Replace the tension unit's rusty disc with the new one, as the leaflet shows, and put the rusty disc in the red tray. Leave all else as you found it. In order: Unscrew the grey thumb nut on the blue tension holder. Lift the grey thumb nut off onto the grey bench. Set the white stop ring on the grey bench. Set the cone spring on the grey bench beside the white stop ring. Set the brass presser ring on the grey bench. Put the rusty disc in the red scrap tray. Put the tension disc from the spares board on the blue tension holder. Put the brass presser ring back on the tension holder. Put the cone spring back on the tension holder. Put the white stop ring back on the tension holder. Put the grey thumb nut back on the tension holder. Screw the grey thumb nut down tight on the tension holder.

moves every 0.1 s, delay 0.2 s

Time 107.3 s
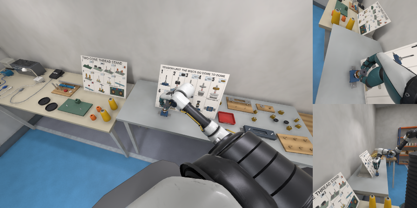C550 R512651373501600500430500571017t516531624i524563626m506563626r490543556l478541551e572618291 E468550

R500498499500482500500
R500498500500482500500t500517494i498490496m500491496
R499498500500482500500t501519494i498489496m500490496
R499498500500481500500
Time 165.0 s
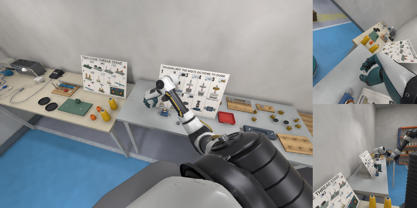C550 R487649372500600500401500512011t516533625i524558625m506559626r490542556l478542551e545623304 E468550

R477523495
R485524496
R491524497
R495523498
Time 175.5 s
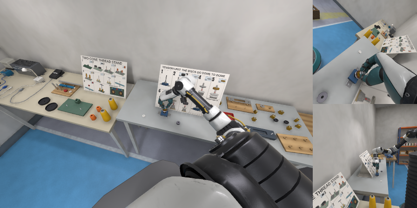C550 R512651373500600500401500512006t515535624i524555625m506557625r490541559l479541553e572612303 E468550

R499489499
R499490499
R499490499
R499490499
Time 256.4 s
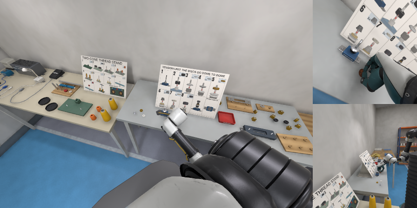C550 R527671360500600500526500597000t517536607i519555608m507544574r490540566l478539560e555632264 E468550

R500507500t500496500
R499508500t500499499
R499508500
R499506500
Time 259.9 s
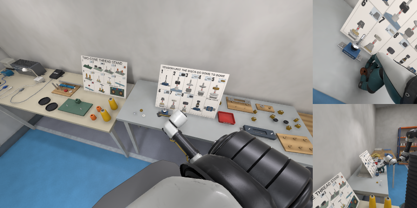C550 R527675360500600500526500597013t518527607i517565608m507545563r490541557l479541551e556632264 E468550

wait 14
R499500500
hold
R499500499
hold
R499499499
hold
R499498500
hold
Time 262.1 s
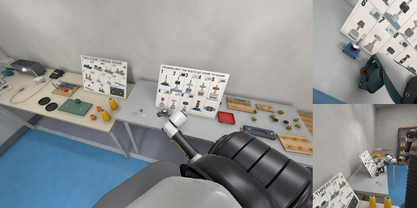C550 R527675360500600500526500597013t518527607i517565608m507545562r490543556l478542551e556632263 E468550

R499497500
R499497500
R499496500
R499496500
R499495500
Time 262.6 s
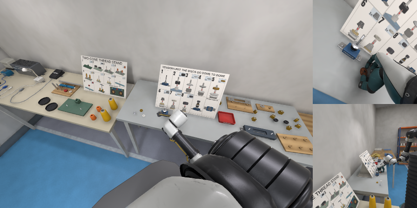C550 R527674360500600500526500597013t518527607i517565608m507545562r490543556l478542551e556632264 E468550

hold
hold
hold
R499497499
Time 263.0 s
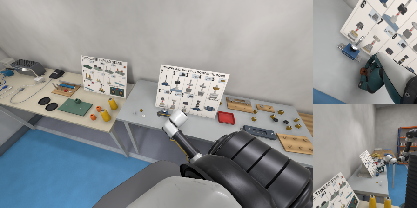C550 R527673360500600500526500597013t518527607i517565608m507545562r490543556l478542551e556632264 E468550

R499495499
R499493500t499515493i504483491
R499492500
R499491500t502513494i502488494
R499491500t502506499i499496501
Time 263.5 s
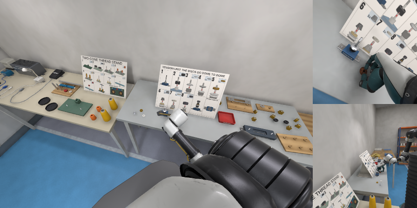C550 R527672360500600500526500597000t517536603i521554602m507545562r490543556l478542551e556632264 E468550

R499492500t500494505i497503507m500499512r500497510l501497509
R499494500t500496504i498501505
Rt500499503i499500503
Ri500498501l500500502
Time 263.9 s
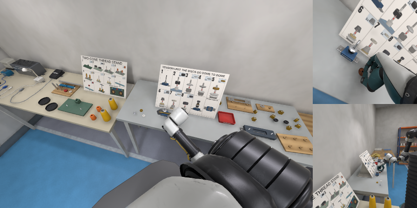C550 R528669360500600500526500597000t517537604i519552606m507543569r490541561l479540555e557632265 E468550

Rt500504500
Rt500505500
Rt500505500
R500500502t500489500i498514499
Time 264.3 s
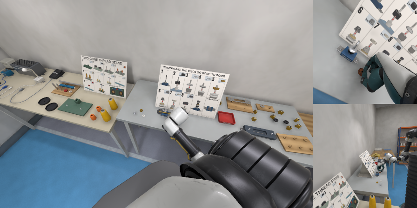C550 R528668360500600500526500597000t517539606i519552608m507544574r490540566l479539560e557632265 E468550

R502502505t499480499i497522499
R503506506t500482500
R502510503t500488501
R500511500t500496500
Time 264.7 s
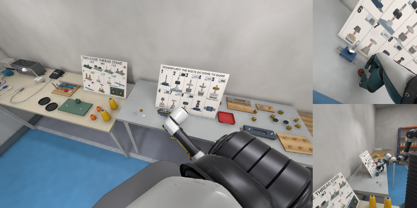C550 R528669361500600500526500597015t517526606i517568608m507544574r490540566l479539560e558631266 E468550

R499510499i500501500
R498509499
R499507500
R499505500
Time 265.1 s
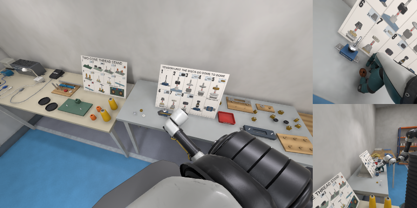C550 R529674361500600500526500597024t517520607i516574608m507544574r490540566l479539560e557631265 E468550

hold
hold
Rt500504500i500496501
hold
Ri500496501
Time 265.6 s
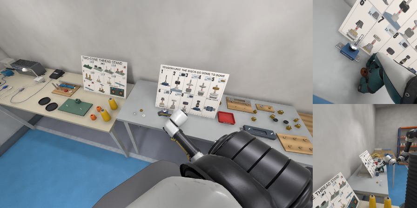C550 R529675362500600500526500597024t517520606i517574607m507544574r490540566l479539560e557632265 E468550

Rt501503501i501496501
Ri501496501
Rt501503501i501496501
Ri500495500
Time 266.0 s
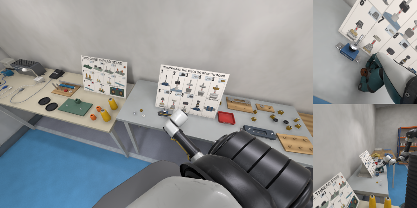C550 R529675362500600500526500597019t517523606i517570607m507544574r490540566l479539560e557632265 E468550

Rt501503500i500495500
Rt500499500i500496500
Rt500502499i500498499
Rt501507497i501494497m500500497r500500498l500500498
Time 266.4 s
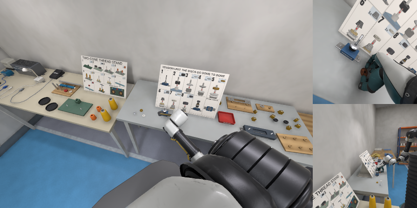C550 R529675362500600500526500597015t517525607i518565607m507544574r490540566l479539560e557632266 E468550

Rt501512496i502490495r500500497
Rt501512496i502488495m500500497l501500497
Rm500500497r500500497
Rm500500497r500500497l501501497
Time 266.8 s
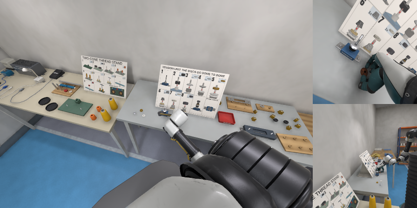C550 R529675362500600500526500597014t517526606i518566607m507544572r490540563l479539558e557632266 E468550

Rm500500497
Rm500500497r500500497l500500498
Rm500500497l500500498
Rm500500497r500501497l500500498
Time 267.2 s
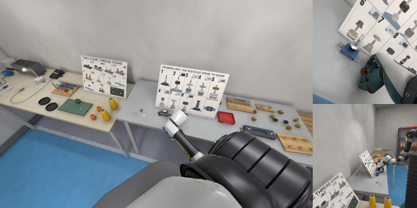C550 R529675362500600500526500597014t517526607i517566607m507544568r490540560l479540555e557632266 E468550

hold
Rm500501497l500501498
hold
Rt500511495r499501499
hold
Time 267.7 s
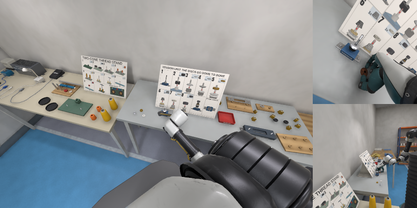C550 R529675362500600500526500597014t517526607i517566608m507544564r491541557l479540552e557632266 E468550

Rr499501499l500501499
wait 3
R499501500
R499499500
R499496500
R499492500
R500489499
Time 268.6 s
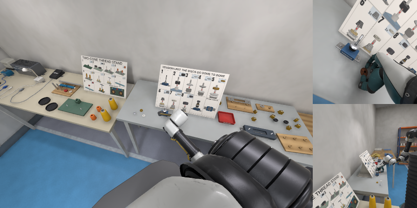C550 R529675361500600500526500597014t517526607i517566608m507545563r490542556l478542551e557632265 E468550

R502488496t499506497i502490495r500501500
R506491491t498503498i501493496
R509494486
R510498484
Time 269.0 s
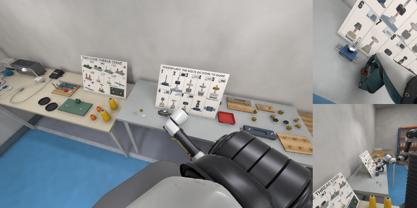C550 R529672361500600500526500597014t518527607i517566608m507545563r490542556l478542551e559631265 E468550

R509500485t499503498
R506501491
R502502497
R499502500
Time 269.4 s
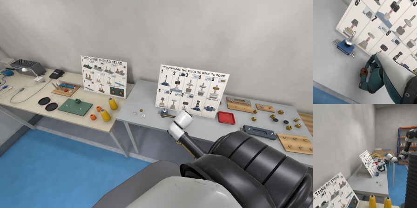C550 R533671355500600500526500597014t517527607i517566608m507545563r490543556l478542551e565628261 E468550

hold
hold
hold
Rt499502499i501494498
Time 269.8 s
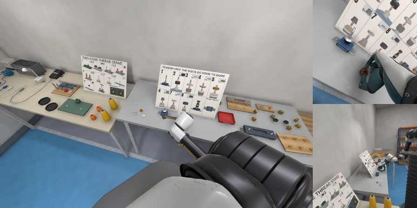C550 R534672354500600500526500597014t517527607i517566608m507545563r490543556l478542551e566628260 E468550

Rt499501499i501495498l500500501
R499500500m500500501r500500501
Rt499500499i501496498m500499502l500500502
R499501500m500499503r500499502l501499502
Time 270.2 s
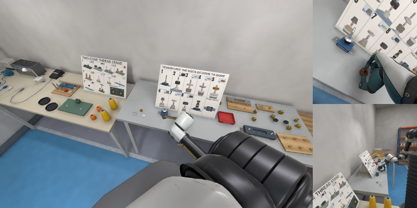C550 R534672354500600500526500597014t517526607i517566608m507545563r490543556l478542551e566628260 E468550

hold
Rt501502499i500497500m500500502r500499502
Ri500498500l500500501
Rm500500502
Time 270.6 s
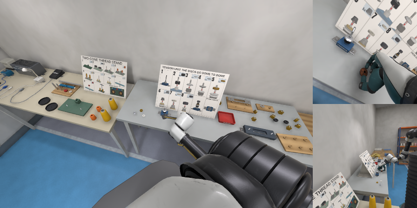C550 R534672354500600500526500597013t516526606i518564607m507544565r490542558l478541553e566628260 E468550

Rr500500501l500500501
hold
hold
hold
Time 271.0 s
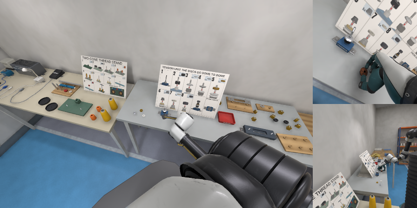C550 R534672354500600500526500597012t517527606i518564607m507544568r490542560l478541554e566628260 E468550

R499499500i501497499
hold
R499498500
Ri500497499m500500499
R499497501r500500499
hold
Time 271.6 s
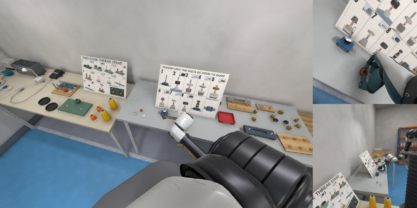C550 R534672354500600500526500597012t517527606i518564607m507544568r490542560l478541554e566628260 E468550

R499496500t499502499l501500499
R498496499
Ri501496498m500500499
R499497500r500500499
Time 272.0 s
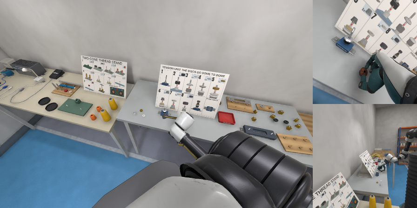C550 R534672354500600500526500597012t517527606i518564608m507544567r490542559l478541554e566628260 E468550

hold
hold
Rm500500499
Rr500501499l500500499
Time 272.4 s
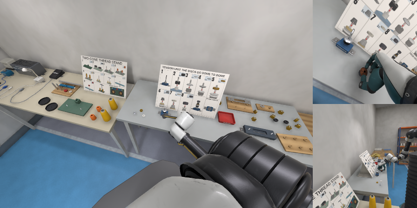C550 R534671354500600500526500597012t517527606i518564608m507544566r490542559l479541553e567628261 E468550

hold
hold
Ri501495498
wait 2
R499498500
hold
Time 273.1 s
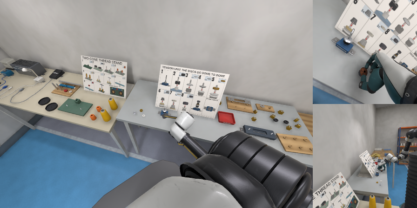C550 R534671354500600500526500597012t517527606i518564608m507544565r490542558l479541552e567628260 E468550

R499497500
hold
hold
R499498500
R499497500
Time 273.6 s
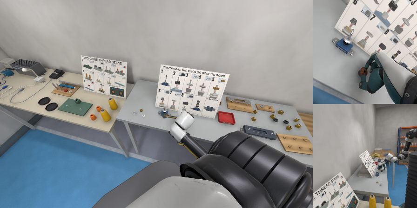C550 R534670354500600500526500597012t517527606i518564608m507544565r490542558l479541552e567627261 E468550

hold
R498498500
R498498500
R498497500
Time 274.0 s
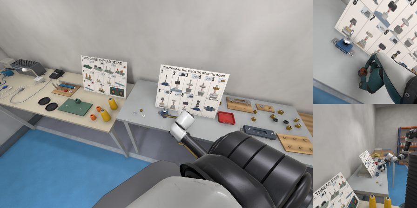C550 R534670354500600500526500597012t517527606i518564608m507544565r490542558l479541552e567627261 E468550

hold
hold
R499498500
R499497500
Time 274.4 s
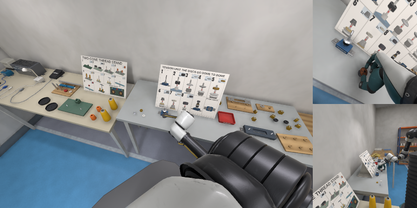C550 R534669354500600500526500597012t517527606i518564608m507544565r490542558l479541552e567627261 E468550

hold
hold
hold
B499499501
B496497501
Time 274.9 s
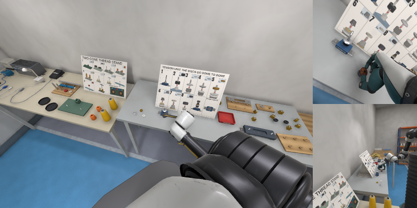C550 R534669354500600500526500597012t517527606i518564608m507544565r490542558l479541552e568627261 E468550

R499498500 B492493500
B488488500
B484484500
B480481500
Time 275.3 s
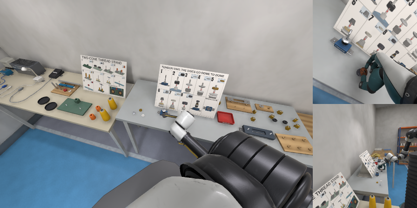C550 R534669354500600500526500597012t517527606i518564608m507544565r490542558l479541552e568627261 E468550

B477479500
B474476500
B472473500
B470471500
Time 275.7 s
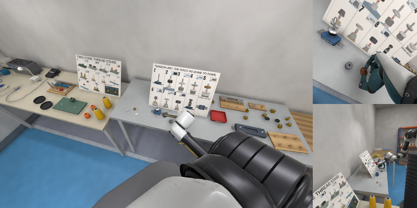C550 R534669354500600500526500597012t517527606i518564608m507544565r490542558l479541552e566627262 E468550

B468470500
B466468500
B466468500
B466468500
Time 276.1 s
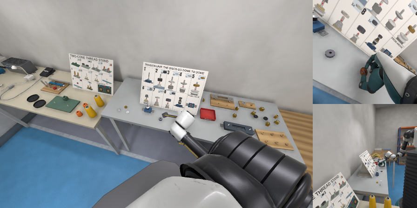C550 R534669354500600500526500597012t517527606i518564608m507544565r490542558l479541552e566627262 E468550

B467469500
B469471500
B470472500
B473474500
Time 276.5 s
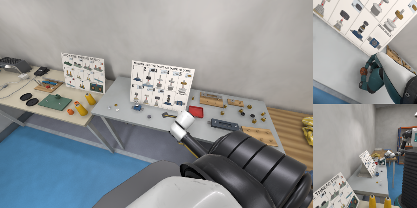C550 R534669354500600500526500597012t517527606i518564608m507544565r490542558l479541552e565627262 E468550

B475476500
B478479500
B481482500
B485486500
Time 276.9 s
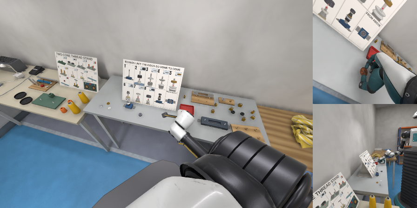C550 R533669354500600500526500597012t517527606i518564608m507544565r490542558l479541552e565627262 E468550

B489490500
B493494500
hold
hold
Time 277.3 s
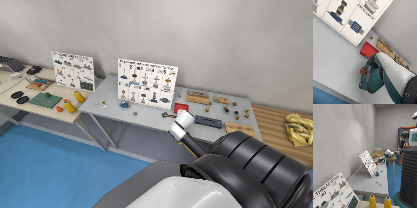C550 R533669354500600500526500597012t517527606i518564608m507544565r490542558l479541552e566627261 E468550

hold
R499497502
R500495504
R500492507
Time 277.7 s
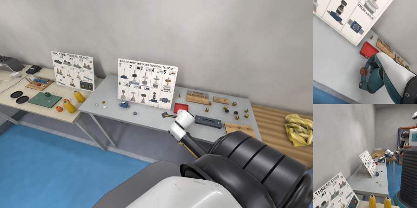C550 R534669354500600500526500597012t517527606i518564608m507544565r490542558l479541552e567627261 E468550

R500492508
R500493510
R501496512
R503497514
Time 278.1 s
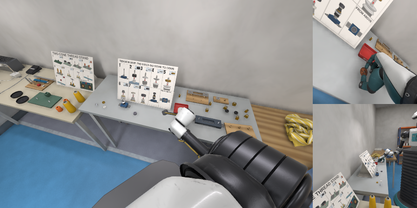C550 R534666357500600500526500597012t517527606i518564608m507544565r490542558l479541552e568627264 E468550

R504498516
R505499520
R505499523500501500500
R505499525
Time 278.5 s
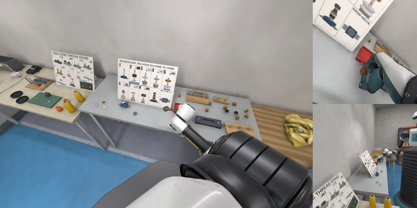C550 R536666363500600499526500597012t517527606i518564608m507544565r490542558l479541552e570625269 E468550

R505499525
R506499524
R506498521
R504498519
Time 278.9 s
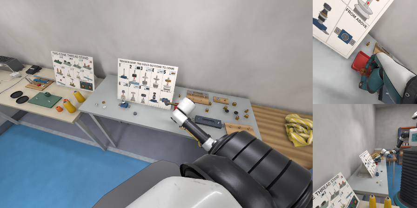C550 R538666373500600499527501596012t517527606i518564608m507544565r490542558l479541552e570624277 E468550

R503498516
R502499512
R501500509
R501503506
